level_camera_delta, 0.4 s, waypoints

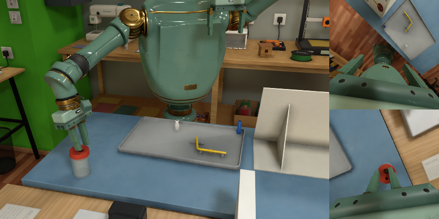R -257 492 809, 17 98 -9, -46 0 -89, 25. L 219 227 1151, 0 100 0, -96 0 -27, 110. Base. Camera 1421, -1 43 90, 100 1 0

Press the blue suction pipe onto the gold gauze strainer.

R578482532501503502500 L500500500 B500500500
